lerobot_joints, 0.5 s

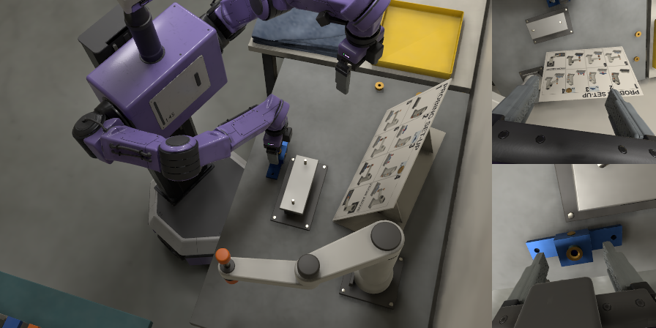R joints 110 -10 64 93 -49 -72 87, 351 131 876, 0 0 -100, 44 -90 0, 80. L joints 144 1 17 27 60 -162 79, 546 216 1339, 0 0 -100, 0 100 0, 94. Torso joints 734. Base. Camera 950 -423 2361, -38 27 -89, 73 68 -10
{"right_j1.pos": 110.3, "right_j2.pos": -10.1, "right_j3.pos": 64.4, "right_j4.pos": 92.8, "right_j5.pos": -48.8, "right_j6.pos": -72.4, "right_j7.pos": 86.6, "right_grip.pos": 85, "left_j1.pos": 143.8, "left_j2.pos": 1.4, "left_j3.pos": 17.0, "left_j4.pos": 27.1, "left_j5.pos": 59.6, "left_j6.pos": -161.7, "left_j7.pos": 79.2, "left_grip.pos": 100, "t1.pos": 734.4, "forward.pos": 0.0, "left.pos": 0.0, "turn_left.pos": 0.0}

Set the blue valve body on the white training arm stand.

{"right_j1.pos": 106.8, "right_j2.pos": -11.2, "right_j3.pos": 62.0, "right_j4.pos": 91.6, "right_j5.pos": -52.6, "right_j6.pos": -70.0, "right_j7.pos": 86.7, "right_grip.pos": 85, "left_j1.pos": 143.9, "left_j2.pos": 1.4, "left_j3.pos": 17.0, "left_j4.pos": 27.3, "left_j5.pos": 59.3, "left_j6.pos": -161.3, "left_j7.pos": 78.9, "left_grip.pos": 100, "t1.pos": 734.6, "forward.pos": 0.0, "left.pos": 0.0, "turn_left.pos": 0.0}
